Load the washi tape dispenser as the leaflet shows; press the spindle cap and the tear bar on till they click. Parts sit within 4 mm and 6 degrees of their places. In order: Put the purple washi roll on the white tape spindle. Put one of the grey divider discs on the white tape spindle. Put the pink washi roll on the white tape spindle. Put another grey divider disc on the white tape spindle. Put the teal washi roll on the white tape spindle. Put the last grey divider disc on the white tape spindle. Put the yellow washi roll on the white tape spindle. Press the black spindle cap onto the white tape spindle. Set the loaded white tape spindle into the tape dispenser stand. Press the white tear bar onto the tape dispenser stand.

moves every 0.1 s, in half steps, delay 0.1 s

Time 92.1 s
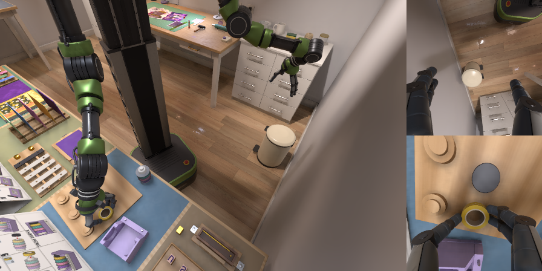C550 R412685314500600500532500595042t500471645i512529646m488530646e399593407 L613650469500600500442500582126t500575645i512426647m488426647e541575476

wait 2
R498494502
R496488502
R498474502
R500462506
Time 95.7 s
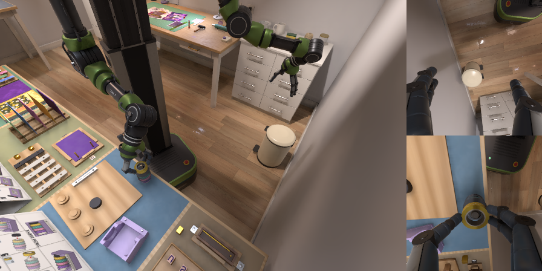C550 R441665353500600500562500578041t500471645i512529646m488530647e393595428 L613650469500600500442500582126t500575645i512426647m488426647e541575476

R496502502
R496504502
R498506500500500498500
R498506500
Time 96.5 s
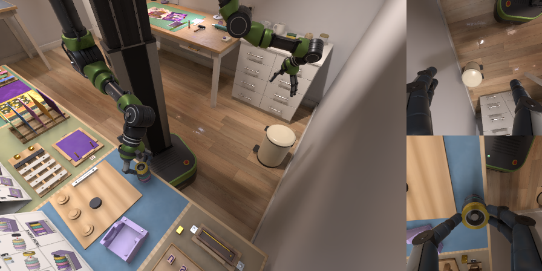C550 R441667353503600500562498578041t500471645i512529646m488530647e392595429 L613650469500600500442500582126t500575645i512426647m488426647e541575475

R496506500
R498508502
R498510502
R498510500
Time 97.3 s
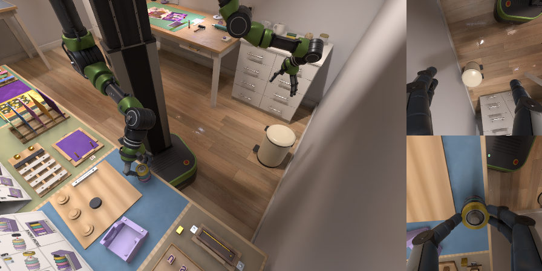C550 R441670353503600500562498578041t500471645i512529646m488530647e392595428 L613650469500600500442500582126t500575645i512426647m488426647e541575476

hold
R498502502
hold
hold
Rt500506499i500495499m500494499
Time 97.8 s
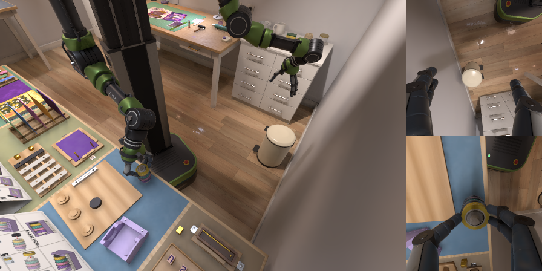C550 R441671353503600500562498578041t500471645i512529647m488530646e393595428 L613650469500600500442500582126t500575645i512426647m488426647e541575476

R496500500t500501500i500499500m500499500
Rt500499500i500502500m500502500
Rt500498500i500503500m500503500
Rt500497500i500504500m500504500
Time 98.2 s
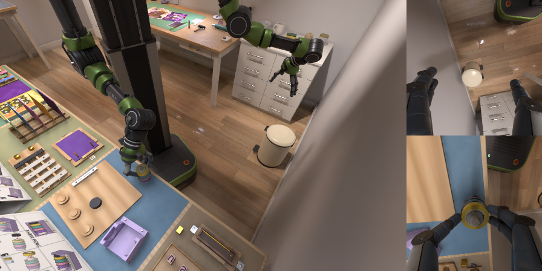C550 R441671353503600500562498578045t500469645i512531647m488532647e393595428 L613650469500600500442500582126t500575645i512426647m488426647e541575476

Rt500492500i500508500m500507500
hold
R498500502t500494500m500504500
hold
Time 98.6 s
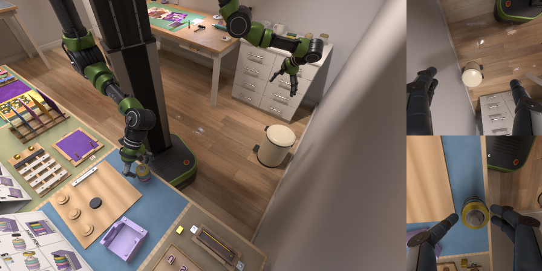C550 R441671353503600500562498578059t500462645i512538647m488538647e393595428 L613650469500600500442500582126t500575645i512426647m488426647e541575476

hold
R498496500
R498492500
R498480500
R496468500
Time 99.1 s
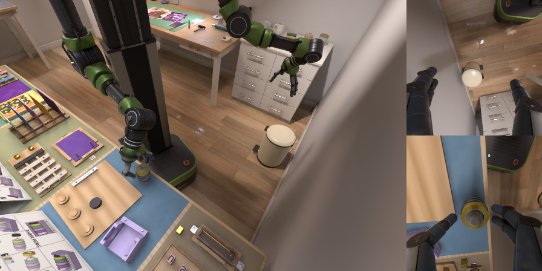C550 R441670353503600500562498578061t500460645i512539647m488539647e392595428 L613650469500600500442500582126t500575645i512426647m488426647e541575476

R486458493
R473452485
R457460474
R444476465
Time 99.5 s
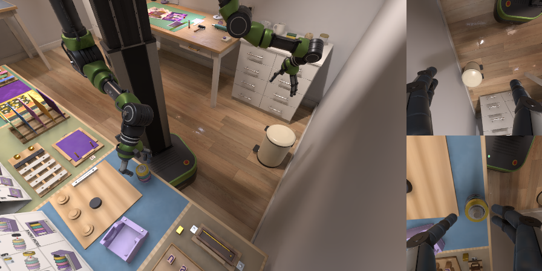C550 R440664352503600500562498578061t500460645i512539647m488539647e391595429 L613650469500600500442500582126t500575645i512426647m488426647e541575476

R436494461500498502500
R432506459
R434512459
R434518459500498502500
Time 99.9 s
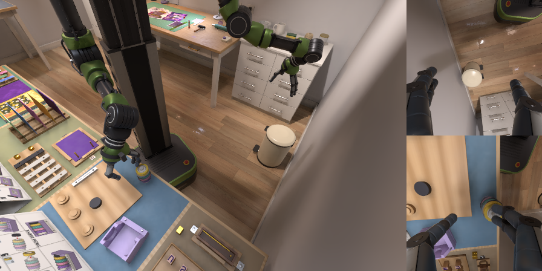C550 R430661346503600500562498579061t500460645i512539647m488539647e391595431 L613650469500600500442500582126t500575645i512426647m488426647e541575476

R434522461
R434524459
R434528459498498502500
R436530459498498504500
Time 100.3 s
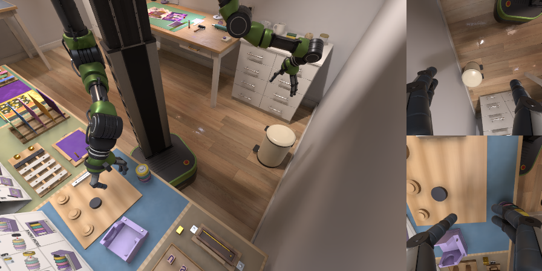C550 R418665338502600501561498579061t500460645i512539647m488539647e393595430 L613650469500600500442500582126t500575645i512426647m488426647e541575476

R438532461
R438532461
R440534461
R444538465500500502500
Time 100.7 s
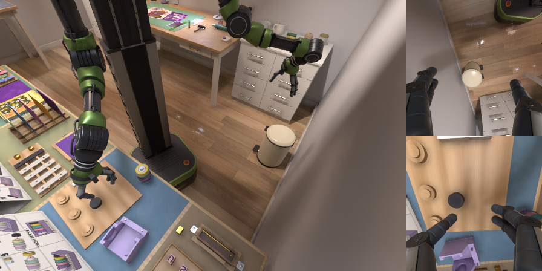C550 R407671331501600500560499580061t500460645i512539647m488539647e394595426 L613650469500600500442500582126t500575645i512426647m488426647e541575476

R453542472
R469544481
R482542489
R492538496
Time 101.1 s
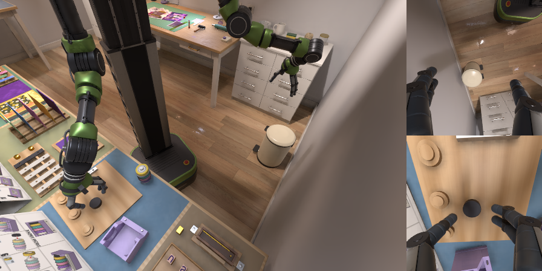C550 R399678326500600501560499580061t500460645i512539647m488539647e395595420 L613650469500600500442500582126t500575645i512426647m488426647e541575476

R496530500
R498522500
R500516500
R500512500
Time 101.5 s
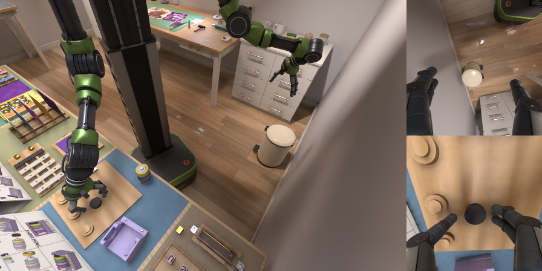C550 R398684325500600501560500580061t500460645i512539647m488539647e396595417 L613650469500600500442500582126t500575645i512426647m488426647e541575476

R500508502
hold
hold
hold
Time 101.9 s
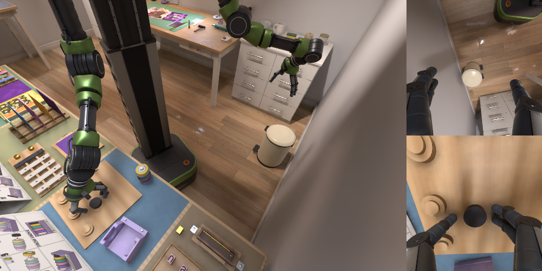C550 R399686325500600500560500580061t500460645i512539647m488539647e396595417 L613650469500600500442500582126t500575645i512426647m488426647e541575476

Rt500508501i500492500m500492500
Rt500512501i500488500m500488500
Rt500512500i500488500m500488500
Rt500513500i500487500m500488500
Rt500503500i500498500m500499500
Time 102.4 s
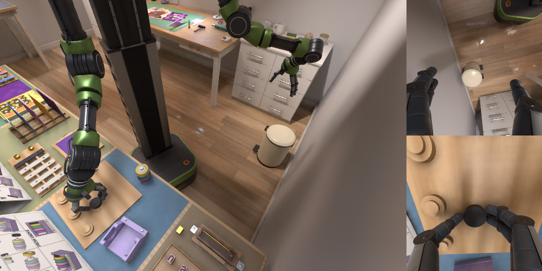C550 R399686325500600500560500580039t500472646i512528647m488528647e396595417 L613650469500600500442500582126t500575645i512426647m488426647e541575476

Rt500507498i500496499m500495499
Rt500515494i500490496m500488496
Rt500521491i500484494m500482494
Rt500519492m500482494
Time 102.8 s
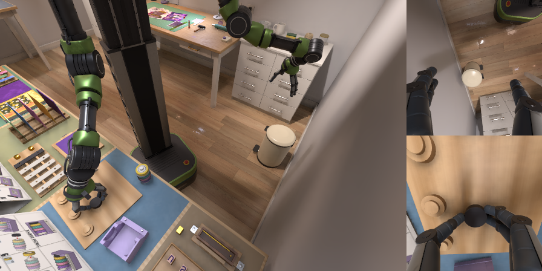C550 R399686325500600500560500580033t500475645i512525646m488527647e396595417 L613650469500600500442500582126t500575645i512426647m488426647e541575476

Rt500520493i500483495m500481494
hold
hold
R498494502
R496486502
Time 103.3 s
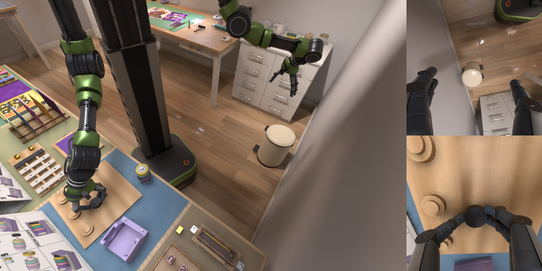C550 R399686325500600500560500580033t500476644i512525646m488527647e396595417 L613650469500600500442500582126t500575645i512426647m488426647e541575476

R496474502
R498462504
R508448508
R519440515
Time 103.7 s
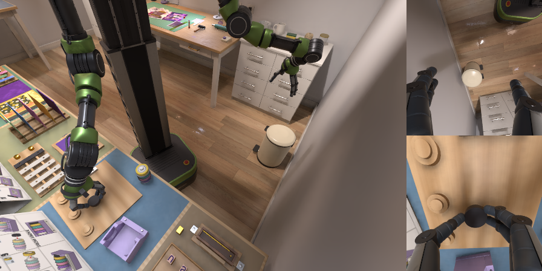C550 R399681325500600500560500580033t500476644i512525646m488527647e396595419 L613650469500600500442500582126t500575645i512426647m488426647e541575476

R535442524
R547448530
R552454536502502498500
R554458539
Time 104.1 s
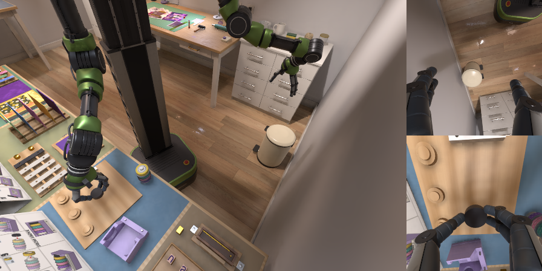C550 R405671329500600500560500580033t500476644i512525646m488527647e395595424 L613650469500600500442500582126t500575645i512426647m488426647e541575476

R554460539502502496500
R556462539
R558466539502502498500
R560474543502502498500
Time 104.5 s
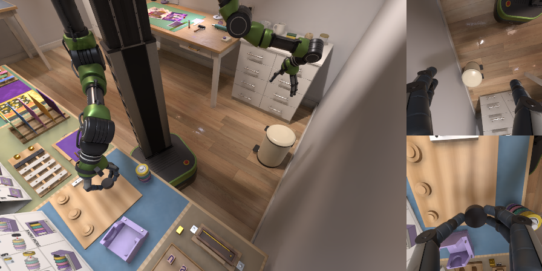C550 R415664336501600501561499579033t500476644i512525646m488527647e393595428 L613650469500600500442500582126t500575645i512426647m488426647e541575476

R562484543
R564490545502502498500
R564494543
R562498543502502498500
